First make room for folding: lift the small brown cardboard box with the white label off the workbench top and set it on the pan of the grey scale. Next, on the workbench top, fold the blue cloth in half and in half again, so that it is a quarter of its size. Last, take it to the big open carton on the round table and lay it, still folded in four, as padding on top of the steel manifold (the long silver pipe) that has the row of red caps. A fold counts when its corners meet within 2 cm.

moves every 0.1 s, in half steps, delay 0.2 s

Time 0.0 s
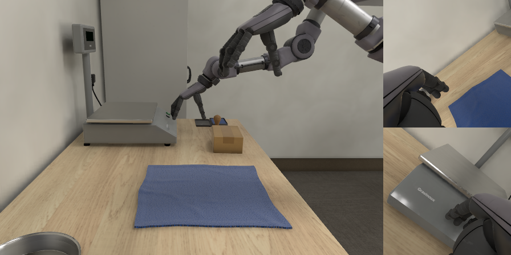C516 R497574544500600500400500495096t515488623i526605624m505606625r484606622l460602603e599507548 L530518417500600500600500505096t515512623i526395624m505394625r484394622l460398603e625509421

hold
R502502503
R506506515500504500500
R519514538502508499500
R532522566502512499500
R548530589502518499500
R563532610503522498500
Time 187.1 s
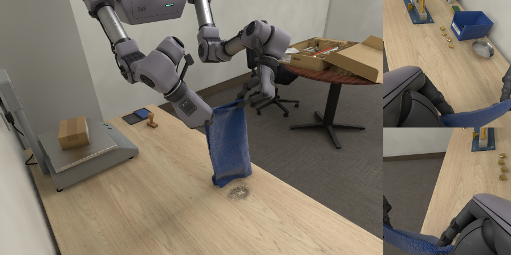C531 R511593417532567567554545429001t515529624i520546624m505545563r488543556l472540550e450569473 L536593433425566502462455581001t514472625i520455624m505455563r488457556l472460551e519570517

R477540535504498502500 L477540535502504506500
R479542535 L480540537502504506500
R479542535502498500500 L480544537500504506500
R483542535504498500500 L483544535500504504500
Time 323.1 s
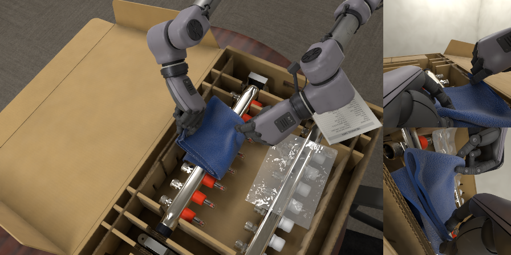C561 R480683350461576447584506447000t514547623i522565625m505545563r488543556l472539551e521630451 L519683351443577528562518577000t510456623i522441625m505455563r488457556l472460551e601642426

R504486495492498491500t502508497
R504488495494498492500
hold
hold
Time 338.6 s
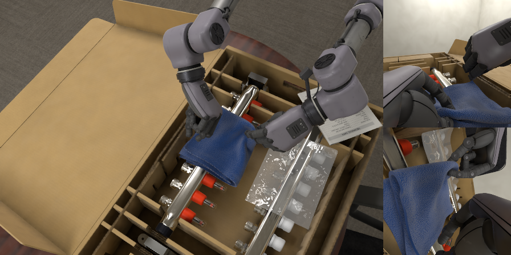C561 R489681344458575449584510447000t515534624i521556626m505543574r489540566l473538560e528628447 L525684347443577528562518577000t510456623i522441625m505455563r488457556l472460551e605643423

R500510500t500504500i500497499
R500500500t500505500i500496499
Rt500505500i500495499
Rt500506500
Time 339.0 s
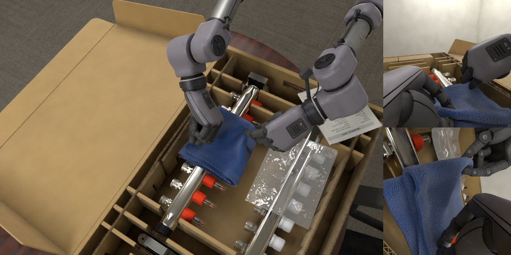C561 R489687343458575450584511446000t515539625i521551626m505543574r489540566l473538560e527626446 L525684347443577528562518577000t510456623i522441625m505455563r488457556l472460551e605643423

Rt500507499
R500502500t501506499i500497499
Rt501509497i499492497m500500499r500500499l500500499
R500504500t502513495i499487495m500500497r500500497l500500497
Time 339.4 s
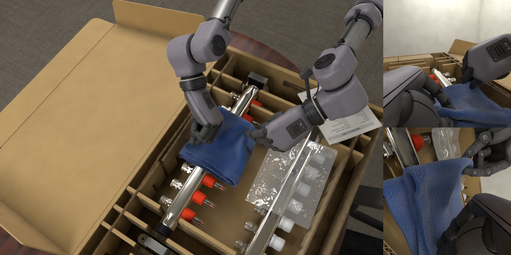C561 R489687343458575450584511446000t514540626i521550625m505543574r489540566l473538560e527626446 L525684347443577528562518577000t510456623i522441625m505455563r488457556l472460551e605643423

Rt502515494i499485493
Ri499486494m500500497r500500497
R500502500t503514495m500500497r500500497l500500498
Rm500500497r500500497l500500498
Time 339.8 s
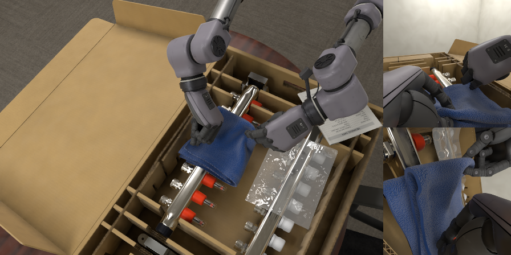C561 R489688343458575450584511446000t513542625i521549625m505544572r489540564l473538557e526626446 L525684347443577528562518577000t510456623i522441625m505455563r488457556l472460551e605643423

R500502500m500500497r500500497l500500498
Rm500500497r500501497l500500498
Rm500500497r500501497l500501498
Rm500500497l500501498
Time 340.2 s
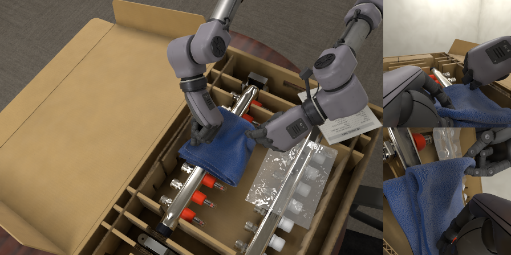C561 R489688343458575450584511446000t512543624i521548625m505544568r489540560l473538555e526626446 L525684347443577528562518577000t510456623i522441625m505455563r488457556l472460551e605643423

Rm500500497r500501498l500501498
R500502500m500501498l500501498
Rm500501498r500501499
Rr500501499l500501499
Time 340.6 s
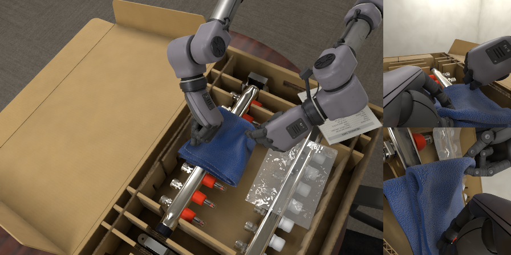C561 R489688343458575450584511446000t512543624i521548625m505544564r488541557l473539552e526626446 L525684347443577528562518577000t510456623i522441625m505455563r488457556l472460551e605643423

R500500500
R500502500
hold
hold
hold
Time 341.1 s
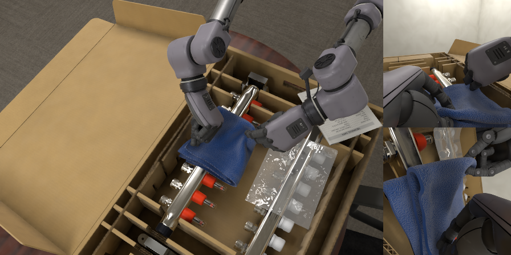C561 R489689343458575450584511446000t512543624i521548625m505545563r488543556l472540551e526626446 L525684347443577528562518577000t510456623i522441625m505455563r488457556l472460551e605643423

R500502500
hold
hold
hold
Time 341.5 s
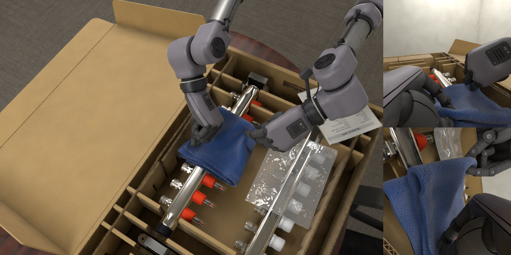C561 R489689343458575450584511446000t512543624i521548625m505545563r488543556l472540551e526626446 L525684347443577528562518577000t510456623i522441625m505455563r488457556l472460551e605643423

R500502500
hold
hold
hold
hold
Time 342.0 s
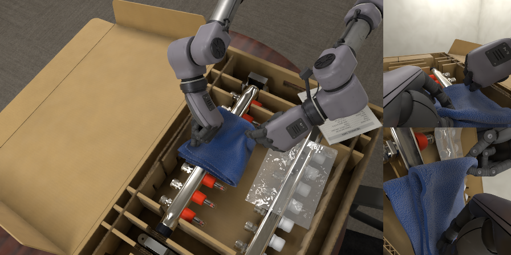C561 R489689343458575449584511446000t512543624i521548625m505545563r488543556l472540551e526626445 L525684347443577528562518577000t510456623i522441625m505455563r488457556l472460551e605643423

R500502500
hold
R503502499
R506502496
R508506494
R508508494
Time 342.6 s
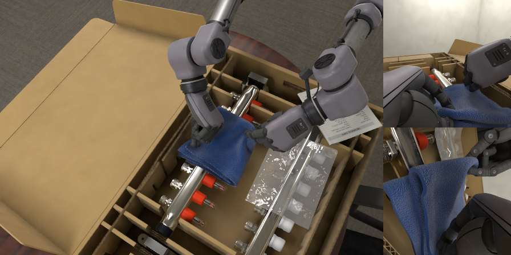C561 R490690343458575450584511446000t512543624i520548625m505545563r488543556l472540551e526626445 L525684347443577528562518577000t510456623i522441625m505455563r488457556l472460551e605643423

R507508498
R504508499
hold
hold
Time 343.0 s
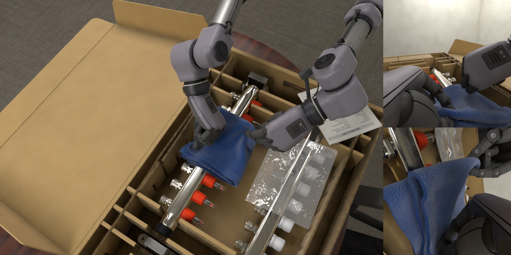C561 R491691342458575449584511446000t512542625i520547625m505545563r488543556l472540551e526625444 L525684347443577528562518577000t510456623i522441625m505455563r488457556l472460551e605643423

R501502503
hold
hold
hold
hold
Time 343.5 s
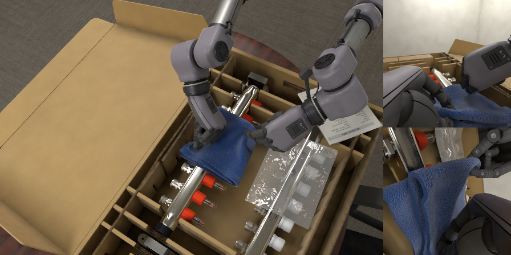C561 R491691342458575449584511446000t512542625i520547624m505545563r488543556l472540551e526625444 L525684347443577528562518577000t510456623i522441625m505455563r488457556l472460551e605643423

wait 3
L502500501
L505502504
R500502500 L506502506
L508502507
L506502506
L507504504
L506504506
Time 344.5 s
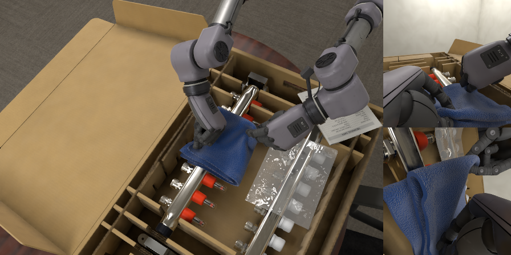C561 R491691342458575449584511446000t512542625i520547624m505545563r488543556l472540551e526625444 L526684348443577528562518577000t510456623i522441625m505455563r488457556l472460551e606643424

L509502505
L508502507
L507502504
L507502504
